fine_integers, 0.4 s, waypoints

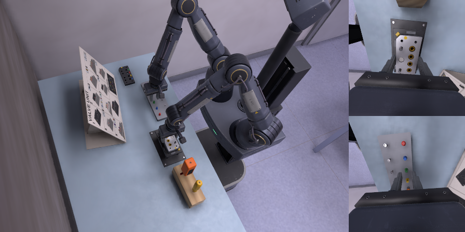R 377 -241 72, 0 0 -100, 100 -2 0, 26. L 406 9 98, 0 0 -100, 100 -2 0, 58. Base. Camera 773 490 1349, -30 -40 -86, -90 42 12
37658,-24061,7203,-22438,-21977,-77,2566,40556,873,9752,22453,21936,-16,5785,0,0,0

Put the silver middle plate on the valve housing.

37670,-24052,7204,-22436,-21976,-74,2620,40578,906,9652,22445,21947,56,7585,-11,3,4
